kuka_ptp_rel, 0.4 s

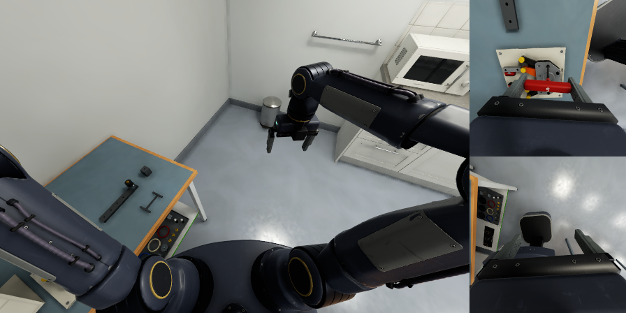R joints -4 7 13 97 -21 83 20, 394 -206 370, 0 0 -100, 0 -100 0, 110. L joints 15 23 -63 111 22 40 -123, 198 544 138, 0 0 -100, -59 -80 0, 83. Torso joints 586. Base. Camera 47 -5 774, 62 -5 -78, -8 -100 0

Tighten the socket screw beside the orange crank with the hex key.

L: PTP_REL {A1 -1.58, A2 -0.95, A3 -0.81, A4 -0.13, A5 -2.43, A6 0.32, A7 1.12}
L: GRIP(73.4)
